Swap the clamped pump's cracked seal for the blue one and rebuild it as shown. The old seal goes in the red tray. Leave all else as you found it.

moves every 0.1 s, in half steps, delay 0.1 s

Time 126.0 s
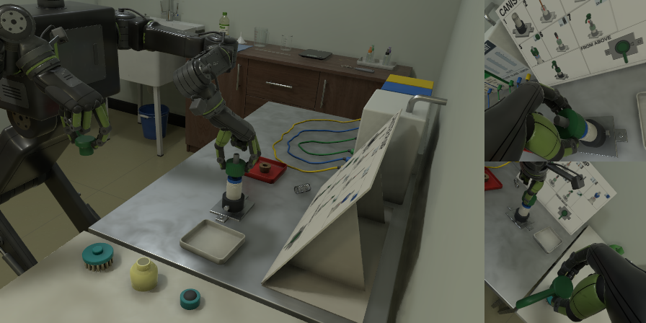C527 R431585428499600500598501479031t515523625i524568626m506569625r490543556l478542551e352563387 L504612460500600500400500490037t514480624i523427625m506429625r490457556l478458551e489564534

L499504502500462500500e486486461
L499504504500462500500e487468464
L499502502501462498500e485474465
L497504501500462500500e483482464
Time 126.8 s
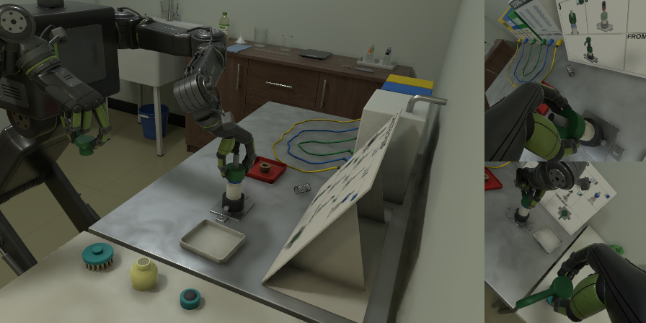C527 R431585428499600500598501479031t515523625i524568626m506569625r490543556l478542551e352563387 L503615460500600500422500437037t514480624i523427625m506429625r490457556l478458551e482558520

L497504501500462500500
L497506503500466500500e479504468
L499502504500480500500
Rt502518495i499491498m499491497
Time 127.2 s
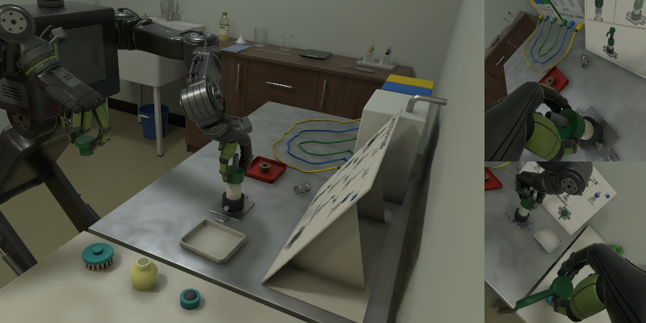C527 R431585428499600500598501479031t515523625i524568626m506569625r490543556l478542551e352564387 L503616459500600500439500420037t514480624i523427625m506429625r490457556l478458551e478559514

hold
L499498504500500500500
hold
L499500502
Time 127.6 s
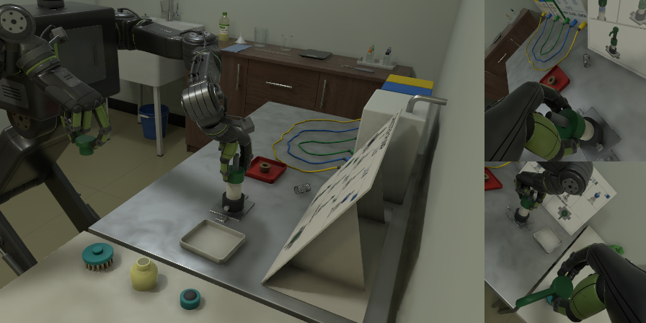C527 R431585428499600500598501479030t516523624i524568626m506569625r490543556l478542551e352563387 L503616460500600500440500420037t514480624i523427625m506429625r490457556l478458551e478559514

L499502502
L499504502
L501504503
L501504504
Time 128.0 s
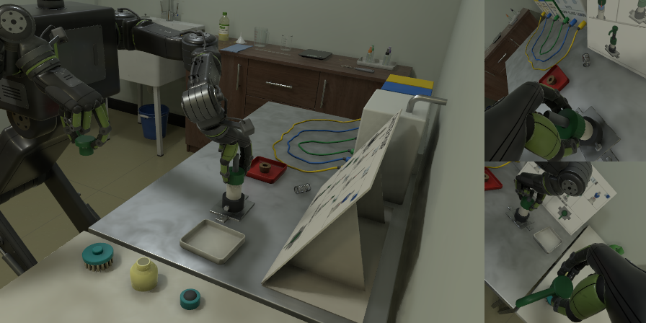C527 R431585428499600500598501479030t516523624i524568626m506569625r490543556l478542551e352563387 L504617459500600500440500420037t514480624i523427625m506429625r490457556l478458551e477560514

L499504504
L499504504
L497502503
hold
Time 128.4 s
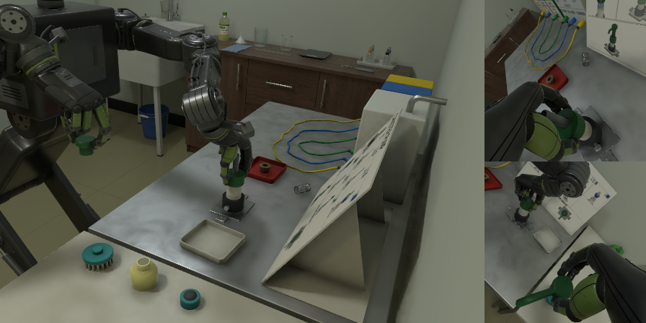C527 R431585428499600500598501479030t516523624i524568626m506569625r490543556l478542551e352563387 L503618460500600500440501420037t514480624i523427625m506429625r490457556l478458551e478561514

L499500502t503477495i499513497
hold
hold
L497500503500516500500
L499500504500532500500
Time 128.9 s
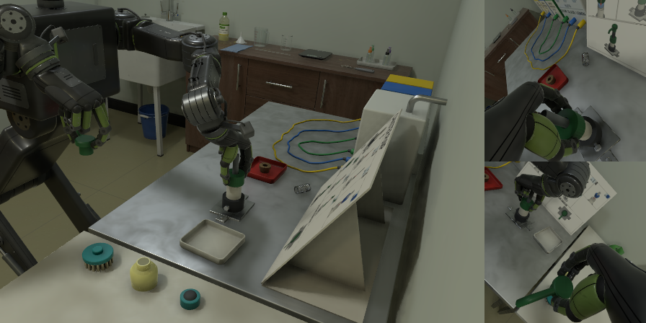C527 R431585428499600500598501479030t516523624i524568626m506569625r490543556l478542551e352563387 L503618460500600501436501423037t515480624i524427625m506429625r490457556l478458551e478560515

Rt500518496 L499500502499550502500
L501500503499564502500
L501500503498570499500e530480553
L501500503500572500500
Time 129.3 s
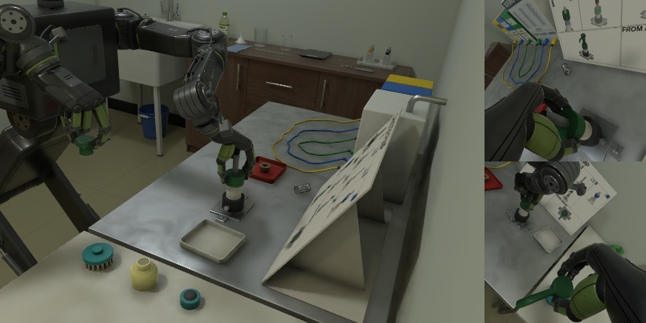C527 R431585428499600500598501479030t515523624i524568626m506569625r490543556l478542551e352563387 L504619460500600500409500458037t515480624i524427625m506429625r490457556l478458551e484557525

L499500502500572500500
L499500502500570500500
L499500502499570502500e520484558
L499500502499570502500
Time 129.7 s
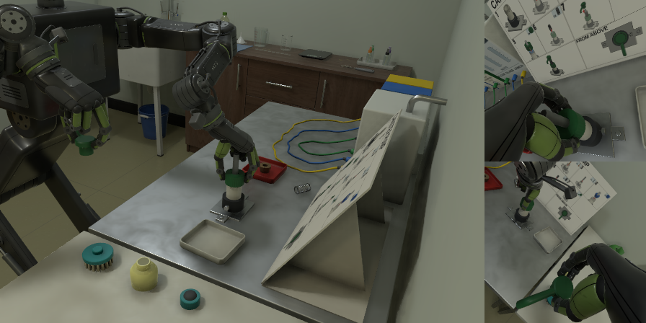C527 R431585428499600500598501479030t515523624i524568626m506569625r490543556l478542551e352563387 L504619460500600501401500510037t515480624i524427625m506429625r490457556l478458551e490554537

L499500502500570500500
L500500500500570500500
L500500500499570502500e510500556
L499500502497570501500
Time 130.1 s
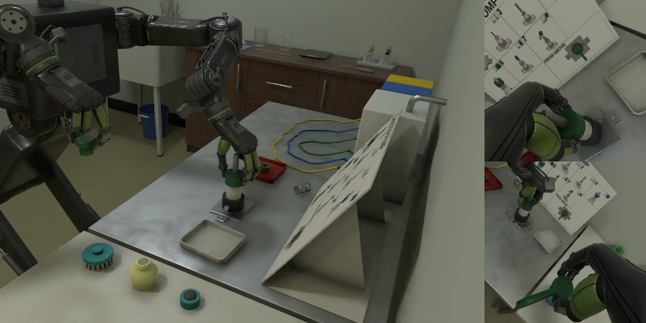C527 R431585428499600500598501479030t515523624i524568626m506569625r490543556l478542551e352563387 L504619460500600501420499559037t515481624i524427625m506429625r490457556l478458551e493554549

L499500502498570499500t501477494m501510496
L497500501500570500500
L497500501501570503500
Re500498500 L499500502499570502500e502508513
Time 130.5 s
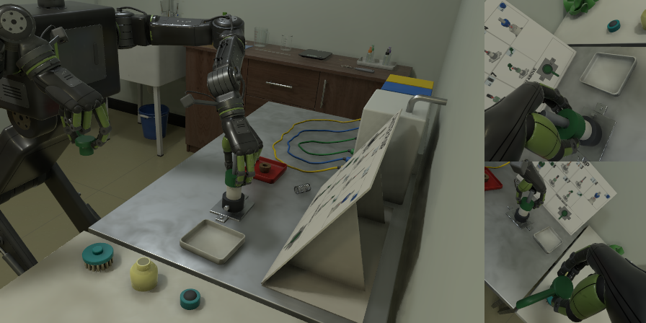C527 R431585428499600500598501479030t515523624i524568626m506569625r490543556l478542551e352563387 L504619459500600501461499592037t514480624i524428625m507429625r490457556l478458551e494555557

L499500502498570499500
L499498502499568497500
L499498502500568500500
L499500502500570500500
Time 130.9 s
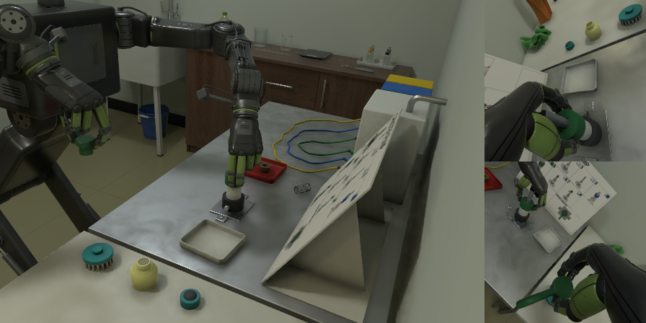C527 R431585428499600500598501479030t515523624i524568626m506569625r490543556l478542551e351563387 L504619459500600501512499599037t514481624i524428625m507429625r490457556l478458551e494561556

L499498502500572500500
L497498501500572500500
L497498501500572500500
L497498501498568499500
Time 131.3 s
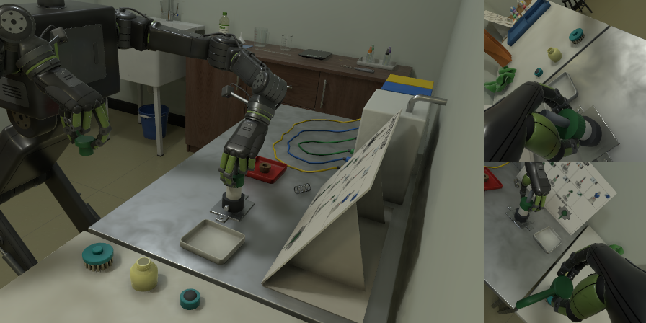C527 R431585428499600500598501479030t515523624i524568626m506569625r490543556l478542551e352563387 L504619459500600500561500579037t514481624i524428625m507429625r490457556l478458551e491567544

L499498502499558497500
L499498504501544498500
L499498504501524498500
Lt503477495m499510497
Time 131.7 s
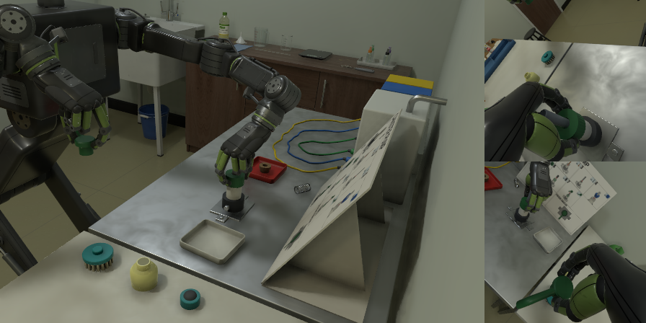C527 R431585428499600500598501479030t515523624i524568626m506569625r490543556l478542551e352563387 L504619459500600500584500555037t514481624i524428625m507429625r490457556l478458551e487567532

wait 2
Lt502481496i498510498m500508498
Lt501493499i499504499m500503499
Lt500501500i500499500m500499500
L499500502500500500500t500503500i501497500m500497500
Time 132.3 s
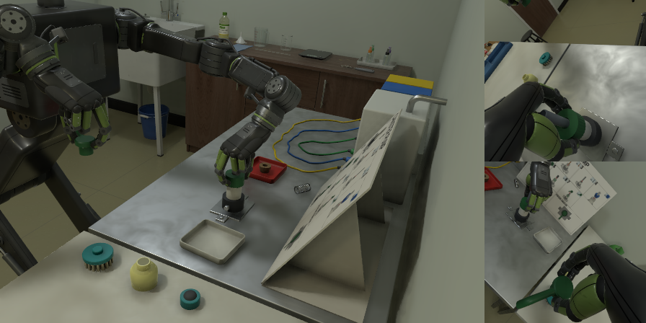C527 R431585428499600500598501479030t515523624i524568626m506569625r490543556l478542551e352563387 L504619459500600500584500555040t514482624i524426625m506428625r490457556l478458551e487567532

Lt500505500i500496500m500495500
Lt500508500i500491500m500490500r500502503l500501501
Lt501506500i500493500m500492500r500502506l501502505
Lt501503500i500496500r500500505l500501504
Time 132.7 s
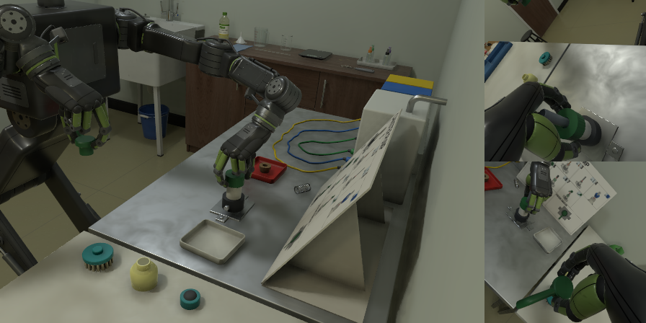C527 R431585428499600500598501479030t515523624i524568626m506569625r490543556l478542551e352563387 L504619459500600500584500555056t515489624i524418625m506418625r490459560l478460554e487567532

Lm500499500r500500503l501502504
Lr500500502l501502503
Lr500500502l501501503
Lt500499500r500500502
Lr500500502
Ll500500501
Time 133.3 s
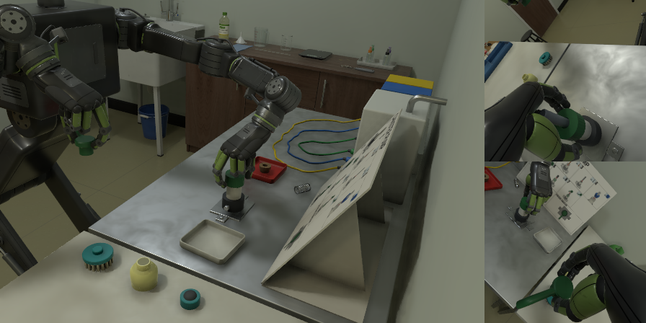C527 R431585428499600500598501479030t515523624i524568626m506569625r490543556l478542551e352563387 L504619459500600500584500555056t515489624i524418625m506417625r490459565l479461558e487567532

Lr500501501l500500501
L499496504500498500500r500501501
L499496504500486500500e508494520
L499498504500470500500r500500501
L500498506500444500500
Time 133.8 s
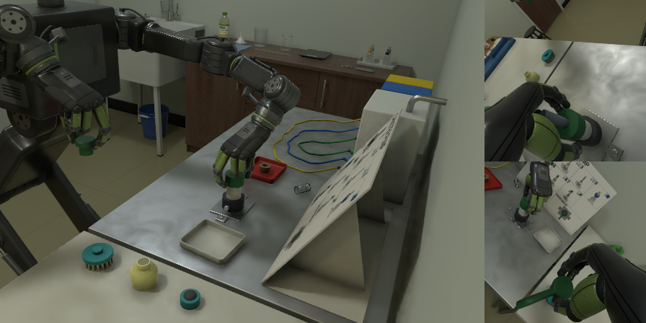C527 R431585428499600500598501479030t515523624i524568626m506569625r490543556l478542551e352563387 L504619459500600501573499568056t515489624i524418625m506417625r490460566l479461559e489566536

L501496504498420499500
L499496504498412499500e518478589
L497496503498414499500e513458561
Re498498499 L497496501498422499500e505450542
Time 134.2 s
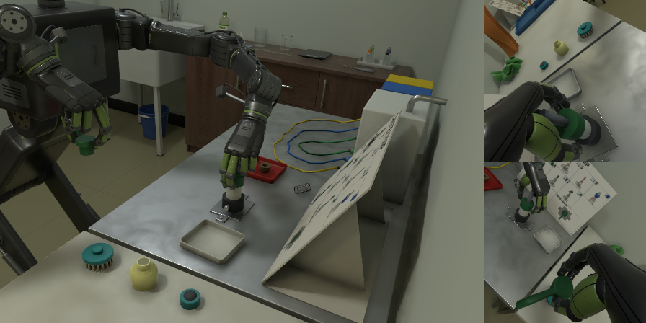C527 R431585428499600500598501479030t515523624i524568626m506569625r490543556l478542551e351563387 L504619460501600501525499597056t515489624i524418625m506417625r490460566l479461559e494562554

L497496501497430501500
L497502503499436502500
L499494502498436499500
L499498502500436500500e500502494
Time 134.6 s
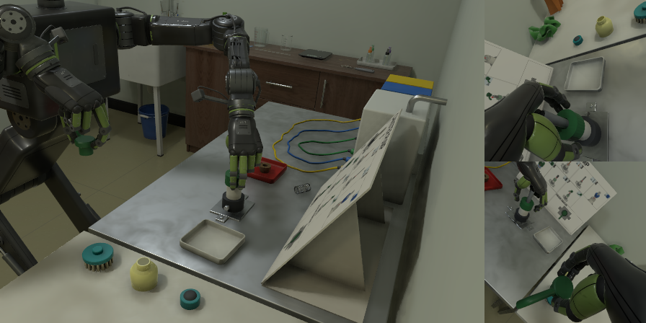C527 R431585428499600500598501479030t515523624i524568626m506569625r490543556l478542551e352563387 L504619459501600501475500597056t515489624i524418625m506417625r490460566l479461559e494552557

L499498502499434502500e502536494
L501500503500424500500
L499498502500412500500
L498496499498406499500
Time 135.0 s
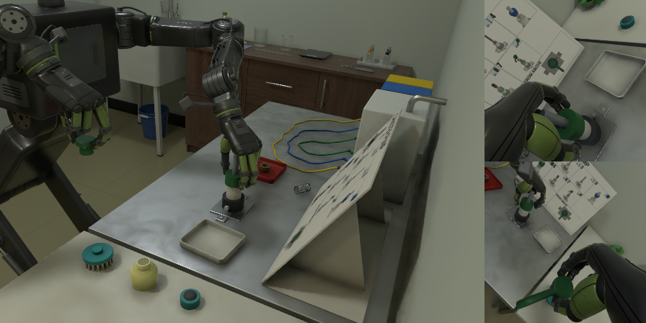C527 R431585428499600500598501479030t515523624i524568626m506569625r490543556l478542551e352563387 L504619459499600500420499561056t515489624i524418625m506417625r490460566l479461559e493556552

L499496502501406498500e487500428
L499498502503406499500
L499498502503404499500
L499498504500404500500e471504412
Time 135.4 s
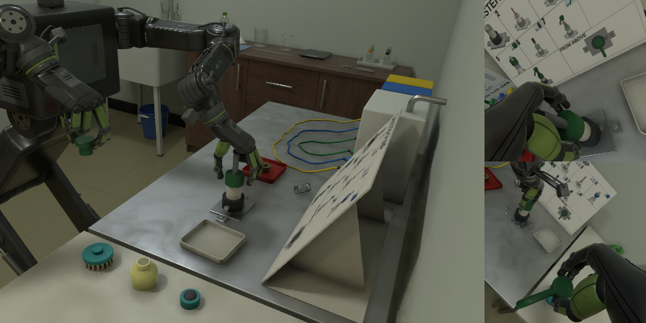C527 R431585428499600500598501479030t515523624i524568626m506569625r490543556l478542551e352563387 L504619459500600500400500493056t515489624i524418625m506417625r490460566l479461559e489558536

L497498503500404500500
L499496504502404501500e459510416
L497500503502406501500
L497496503500424500500
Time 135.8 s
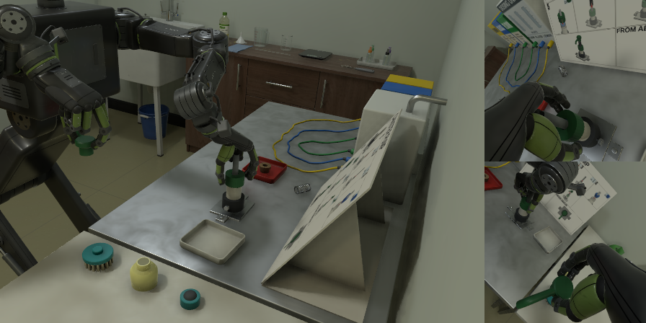C527 R431585428499600500598501479030t515523624i524568626m506569625r490543556l478542551e352564387 L504619459500600500424500435056t515489624i524418625m506417625r490460566l479461559e481560519

L496496505500448500500
L500498506500472500500
hold
hold
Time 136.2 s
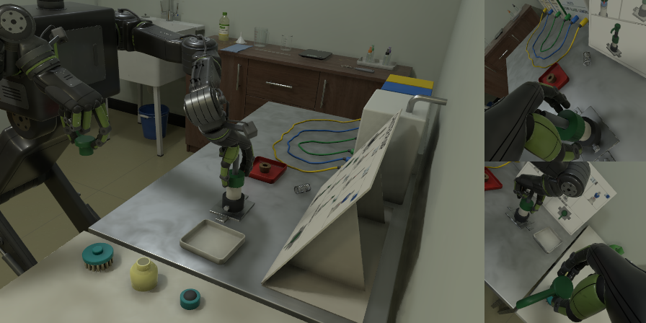C527 R431585428499600500598501479030t515523624i524568626m506569625r490543556l478542551e352564387 L504619460500600500443500418056t515489624i524418625m506417625r490460566l479461559e477562514

L497498501500500500500
hold
Lt500498500i500502500m500502500
Rt502518496i498490497m501492497 Lt500495500i500505500m500505500
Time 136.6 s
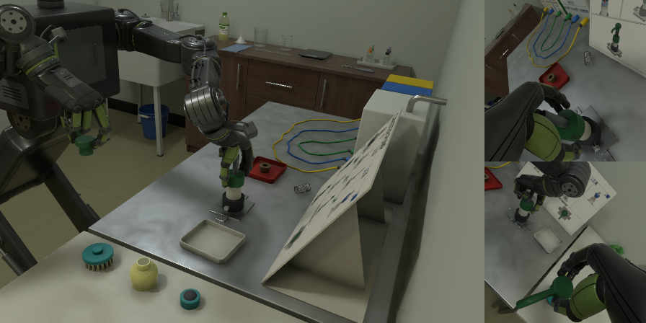C527 R431585428499600500598501479030t515523624i524568626m506569625r490543556l478542551e352564387 L504619459500600500443500418055t515488624i524418625m506418625r490460566l479461559e477562513

Li500505500
Lt500495500i500505500m500505500
Lt500496500i500505500m500505500
Lt500496500i500505500m500505500
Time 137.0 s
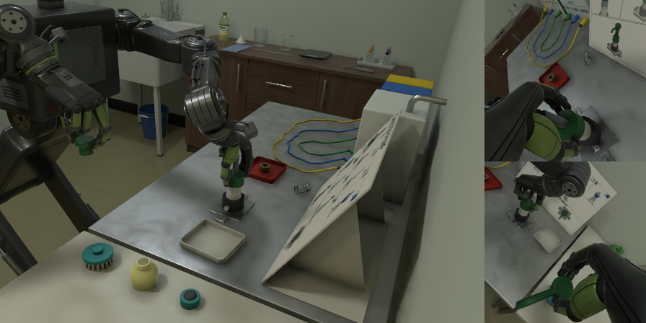C527 R431585428499600500598501479031t515523625i523567625m507569625r490543556l478542551e352564387 L504619459500600500443500418043t515483624i524425625m506424625r490460566l479461559e477562513

Lt500496500i500504500m500505500
Lt500498500i500501500m500501500
Lt501489498i499504499m500504499r500500498l500499499
Lt501480495i499508498m500508497r500500497l501500497
Lt502477495i499510498m500510497l501499497
Li499511498r500500497
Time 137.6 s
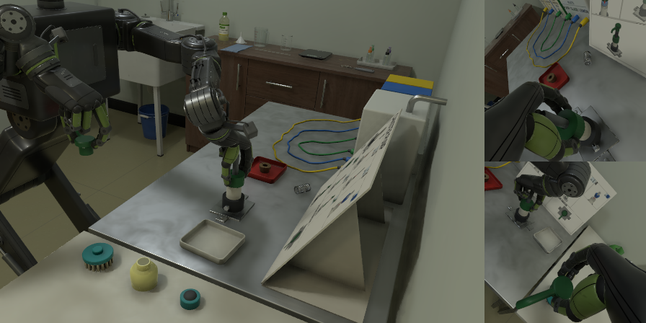C527 R431585428499600500598501479031t515523625i523567625m507569625r490543556l478542551e352564387 L504619459500600500443500418039t515480624i524426625m506426625r490460564l479461557e477562513

Lt502477495i498512498m500512497r500500497l501499498
Ll500500498
Lr500500497l500500498
hold
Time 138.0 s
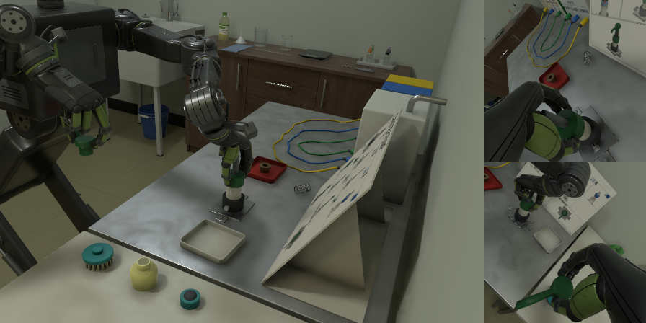C527 R431585428499600500598501479031t515523625i523567625m507569625r490543556l478542551e352564387 L504619459500600500443500418038t515480624i524427625m506427625r490460560l479460554e477562513

L499498504500512500500t502477494r500499497l500499498
L501500503500528500500
L501500503500546500500
L501498503500564500500t501477494r500499498l500499498e530478547
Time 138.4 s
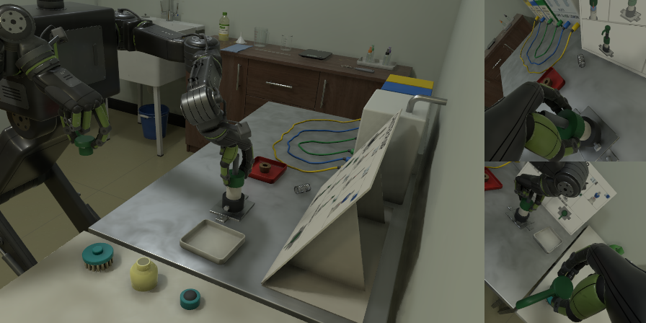C527 R431585428500600500598501479031t515523625i523567625m507569625r490543556l478542551e352564387 L504619459500600500428500431038t516480624i524427625m506427625r490459558l479459552e480561518

L501500503500574500500
L501500503500578500500
L499498502500578500500i499511498m500510497r499499499
L499498502499578502500e526484564
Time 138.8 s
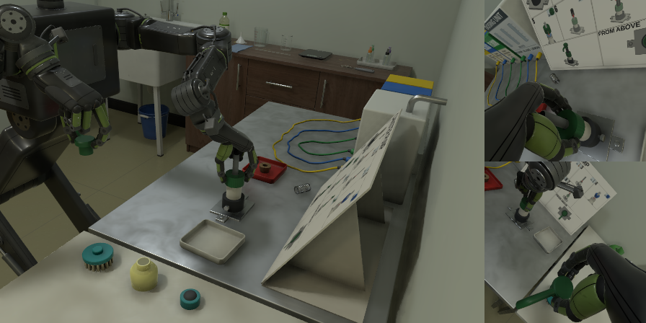C527 R431585428499600500598501479031t515523625i523567625m507569625r490543556l478542551e352564387 L504619459500600501402500482038t515481624i524428625m506428625r490458556l478458551e487557530

L499498502499578502500
L501498503500578500500
L499498504498578499500e517492567
L499498504498578499500
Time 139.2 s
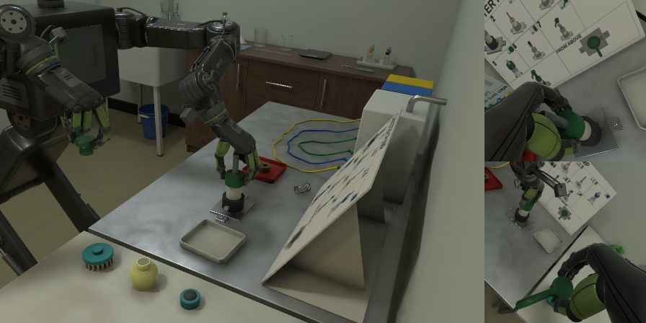C527 R431585428499600500598501479031t515523625i523567625m507569625r490543556l478542551e352563387 L504619459500600501408500540038t516480624i524427625m506428625r490457556l478458551e492555545

L499498504499576502500
L499498504499576502500
L499498504500576500500e504502537
L499498504500576500500
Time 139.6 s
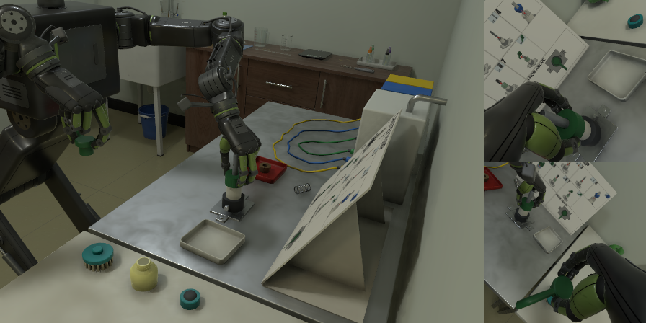C527 R431585428499600500598501479031t515523625i523567625m507569625r490543556l478542551e351563387 L504619459501600501445500584038t516480624i524427626m506427625r490457556l478458551e494555555

L499498504499574502500
L499498504499570502500
L499498504499568502500
L499498504499568502500
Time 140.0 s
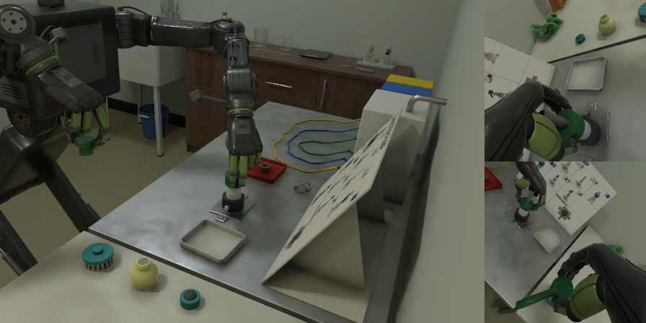C527 R431585428499600500598501479031t515523625i523567625m507569625r490543556l478542551e351562387 L504619459501600501496499600038t516480624i524427626m506427625r490457556l478458551e494559558

L499498504499570502500
L499498502500574500500
L499498502500578500500t499478495m500512496r500499500
L499498504502578501500
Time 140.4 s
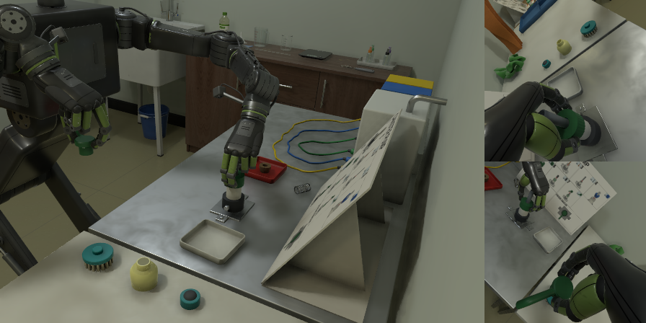C527 R431585428499600500598501479031t515523625i523567625m507569625r490543556l478542551e351562387 L504619459501600500550500587038t516480624i524427626m506427625r490457556l478458551e492567549

L499498504502574501500
L499498502500558500500
L499498504500540500500
L499498504500522500500
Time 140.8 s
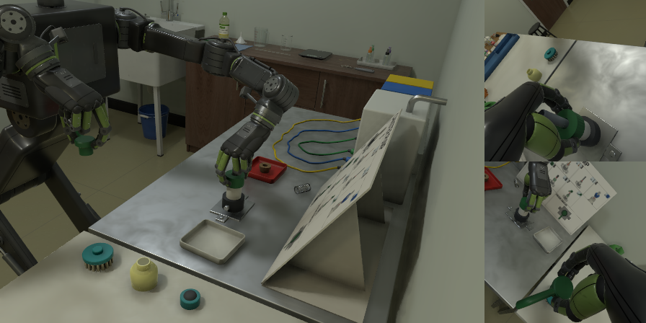C527 R431585428499600500598501479031t515523625i523567625m507569625r490543556l478542551e352562387 L504619459500600500583500555038t514480624i524427626m506427625r490457556l478458551e488568534

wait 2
Lt502479495m500511497
Lt501490498i499505499m500505498
Lt500501500i500499500m500499500
Lt500502500i500498500m500498500
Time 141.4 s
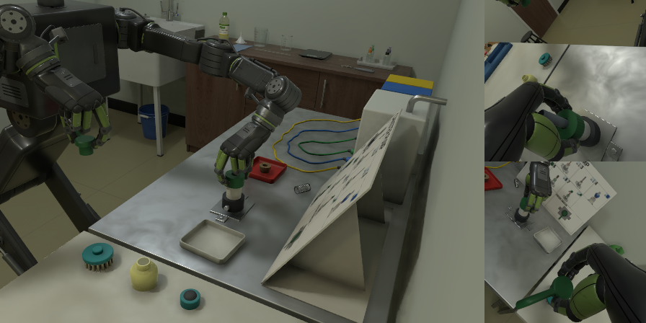C527 R431585428499600500598501479031t515523625i523567625m507569625r490543556l478542551e352562387 L504619459500600500584500554041t514481624i524426626m506425625r490457556l478458551e487567532

Lt500504500i500496500m500496500
Lt500509500i500491500m500491500r500502502l500501502
Rt502519495i499491498m499493498 Lt500507500r500503504l500501503
Lt501504500i500496500m500496500r500502507l501502506
Ll500501504
